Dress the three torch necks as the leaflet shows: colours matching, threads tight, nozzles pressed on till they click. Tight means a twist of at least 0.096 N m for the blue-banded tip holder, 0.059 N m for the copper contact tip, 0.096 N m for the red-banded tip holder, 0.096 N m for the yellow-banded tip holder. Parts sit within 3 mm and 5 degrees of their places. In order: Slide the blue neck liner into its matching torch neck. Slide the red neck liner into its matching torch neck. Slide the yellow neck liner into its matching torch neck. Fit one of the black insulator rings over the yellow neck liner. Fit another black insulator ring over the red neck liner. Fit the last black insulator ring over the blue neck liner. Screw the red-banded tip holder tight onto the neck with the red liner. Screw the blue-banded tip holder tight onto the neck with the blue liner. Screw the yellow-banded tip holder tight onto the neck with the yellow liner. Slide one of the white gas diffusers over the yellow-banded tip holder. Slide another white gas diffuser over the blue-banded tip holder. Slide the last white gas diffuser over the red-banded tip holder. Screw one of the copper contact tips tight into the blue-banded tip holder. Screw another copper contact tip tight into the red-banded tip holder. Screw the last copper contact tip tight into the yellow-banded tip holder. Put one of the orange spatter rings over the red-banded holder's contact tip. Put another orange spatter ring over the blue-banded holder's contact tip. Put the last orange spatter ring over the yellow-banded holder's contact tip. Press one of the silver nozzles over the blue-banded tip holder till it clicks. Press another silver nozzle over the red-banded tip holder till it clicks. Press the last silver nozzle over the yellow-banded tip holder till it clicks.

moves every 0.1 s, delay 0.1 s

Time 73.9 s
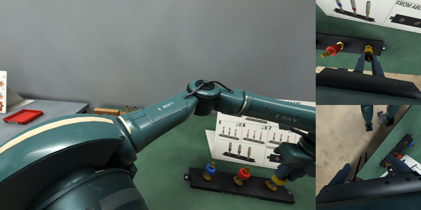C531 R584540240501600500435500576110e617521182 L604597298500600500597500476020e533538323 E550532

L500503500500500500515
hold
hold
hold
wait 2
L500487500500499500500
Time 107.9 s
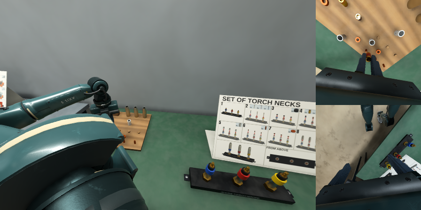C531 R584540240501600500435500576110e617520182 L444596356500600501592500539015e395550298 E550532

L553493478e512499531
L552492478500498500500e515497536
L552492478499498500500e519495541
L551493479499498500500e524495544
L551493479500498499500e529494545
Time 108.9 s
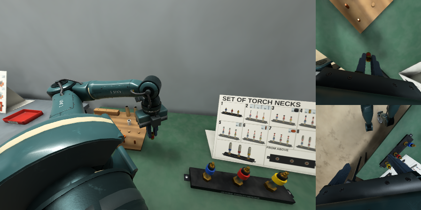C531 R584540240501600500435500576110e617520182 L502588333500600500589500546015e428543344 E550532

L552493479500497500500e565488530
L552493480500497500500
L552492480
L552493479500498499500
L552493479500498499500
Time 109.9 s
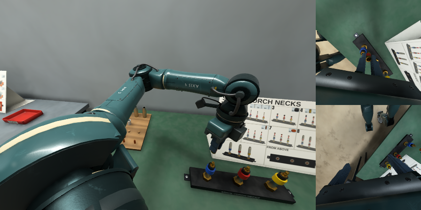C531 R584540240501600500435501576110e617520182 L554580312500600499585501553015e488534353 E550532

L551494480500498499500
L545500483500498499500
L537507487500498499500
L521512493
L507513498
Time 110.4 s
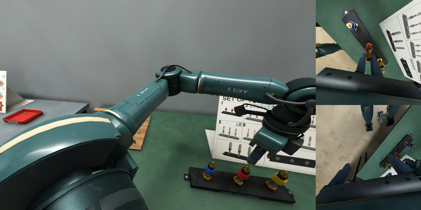C531 R584540240501600500435500576110e617520182 L577581302500600500583501556015e512532343 E550532

L500509501
hold
hold
hold
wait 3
L499504501
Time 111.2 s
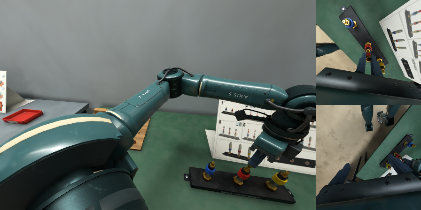C531 R584540240501600500435500576110e617520182 L577584302500600500583500556015e513534342 E550532

L499508501
L499510501
L500509500e499500501
L500507500
L500505500
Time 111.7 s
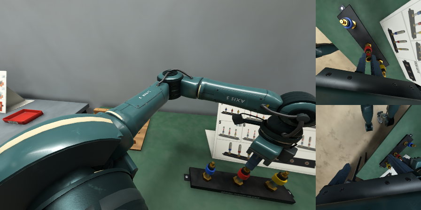C531 R584540240501600500435500576110e617520182 L577588303500600500583500556015e513536342 E550532

hold
hold
hold
L500500500501522500500
L500501500501545501500
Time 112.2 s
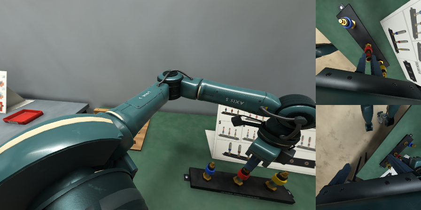C531 R584540240501600500435500576110e617520182 L577589303500600500584500554015e513536343 E550532

L500502500500555501500
L500502500500555501500
L500501501500555500500
L500502501500556500500
L500502500500556501500
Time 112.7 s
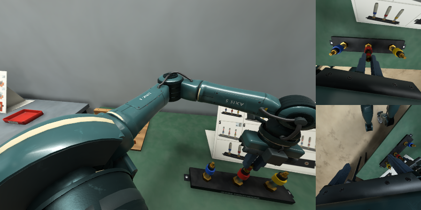C531 R584540240501600500435500576110e617520182 L577590303500600500587500451015e513538343 E550532

L500502500501556501500
L500502500501556501500
L500502500500556501500
L501502500500557501500
L501502500500556501500
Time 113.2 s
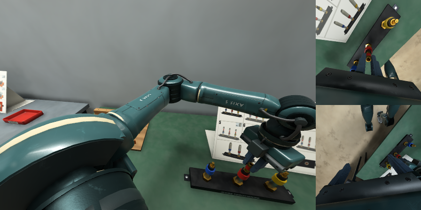C531 R584540240501600500435500576110e617520182 L577590303500600500515500401015e513539343 E550532

L501502500500556501500
L501502500500556500500
L501502500500556500500
L501502500500556500500
L500502500501555500500
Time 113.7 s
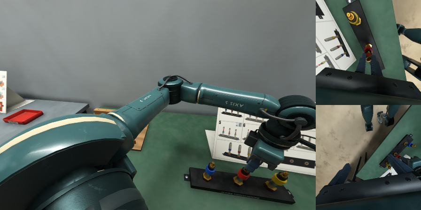C531 R584540240501600500435500576110e617520182 L577590303500600500424500435015e513541343 E550532

L500502500501555501500
L500502499500556501500
L500502499500556501500
L500502499500556501500
L500502500500557501500
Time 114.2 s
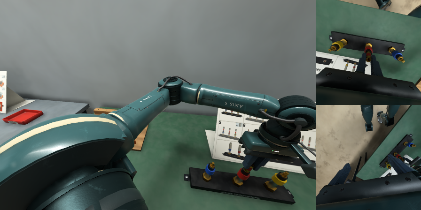C531 R584540240501600500435500576110e617520182 L577590303500600500404500529015e513542343 E550532

L500502500500556501500
L500502500500556501500
L500502500501556501500
L500502500501556501500
L500502500501555501500
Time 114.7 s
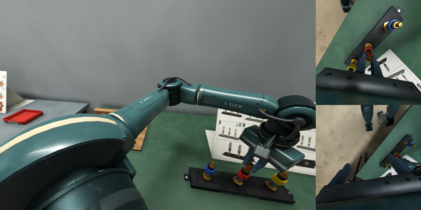C531 R584540240501600500435500576110e617520182 L577590303501600500474500597015e513542343 E550532

L500501500501552501500
L500499500501534501500
L500497500
L500496500
hold
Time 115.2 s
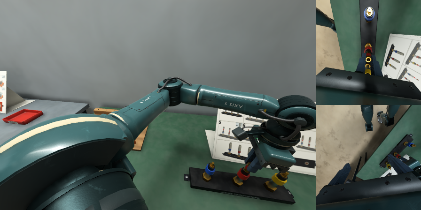C531 R584540240501600500435500576110e617520182 L577590302500600500533500594015e513543343 E550532

hold
L500496500500501500515
L500496500500501500508
hold
hold
L500502500500487500500
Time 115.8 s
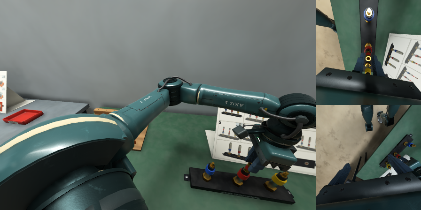C531 R584540240501600500435500576110e617520182 L577589303500600500534500594023e513542343 E550532

L500502500500466500500
L500502500500450500500e500498500
L500502500500444500500
L500502500500444499500
L500502500500443499500
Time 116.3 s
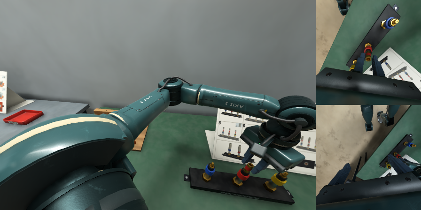C531 R584541240501600500435500576110e617521182 L577590303500600500454500589023e513542343 E550532

L500501500500443499500
L500501500500444499500
L500501500500444499500e498497501
L500501500499444500500
L500500500499443500500
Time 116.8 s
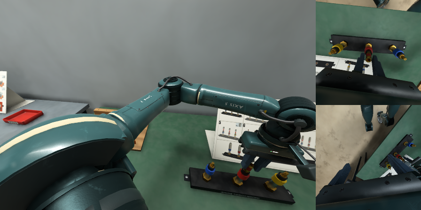C531 R584540240501600500435500576110e617520182 L577590303500600501402500518023e513541343 E550532

L500500500500443499500
L500500500500444499500
L500500500500444499500
L500500500500444500500
L500500500500444500500
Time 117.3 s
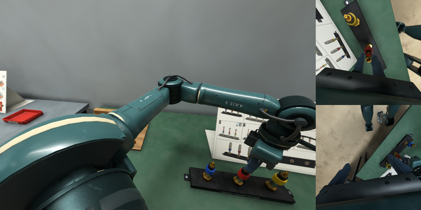C531 R584540240501600500435500576110e617520182 L577590303500600500434500425023e513541343 E550532

L500500500500443499500
L500500500500444499500e498495501
L500500500500444499500
L500500500500444499500
L500501500500444500500
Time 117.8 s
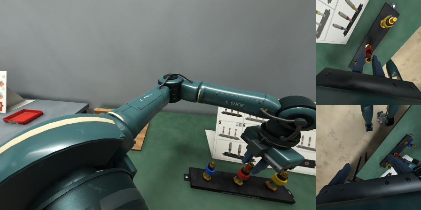C531 R584540240501600500435500576110e617520182 L577590303500600500529500404023e513539343 E550532

L500500500499444500500
L500500500500444499500
L500500500500443499500
L500500500500443500500
L500500500500443500500
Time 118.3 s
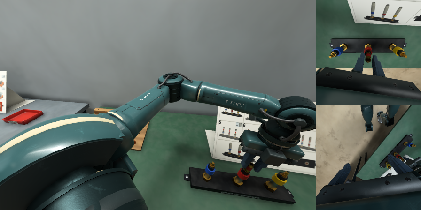C531 R584540240501600500435500576110e617520182 L577590303500600500597500474023e513538343 E550532

L500500500500444499500
L500500500500444499500e499494500
L499500501500456500500
L500500500500477500500
hold
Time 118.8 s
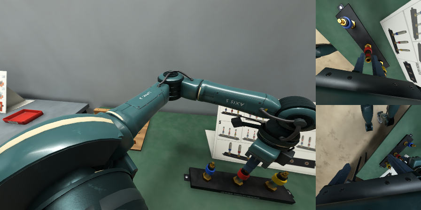C531 R584540240501600500435500576110e617520182 L577590303500600500579500561023e513537342 E550532

hold
L500499500500501500484
hold
L500500500
hold
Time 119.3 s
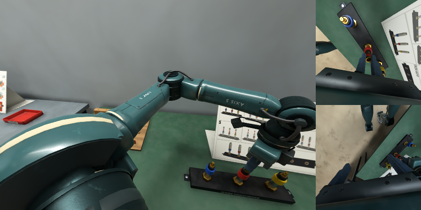C531 R584540240501600500435500576110e617520182 L577590303500600500579500561015e513536342 E550532

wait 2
L500500500500522500500
L500500500500545500500
L500500500500556501500
L500500500500557501500
L500500500500556501500
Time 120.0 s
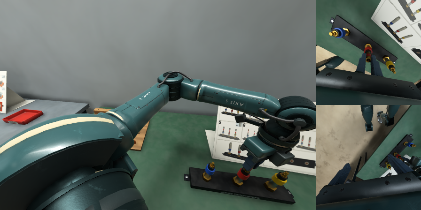C531 R584540240501600500435500576110e617520182 L577590303500600500599500514015e513537343 E550532

L500500500500556501500
L500500500500556501500
L500500500500557501500
L500500500500557501500
L500500500500556501500
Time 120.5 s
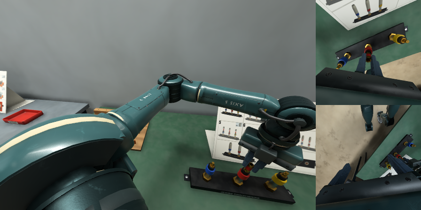C531 R584540240501600500435500576110e617520182 L577590303500600500556500417015e513539343 E550532

L500500500500556501500
L500500500501556500500
L500500500501556500500
L500500500501557501500
L500500500501557501500
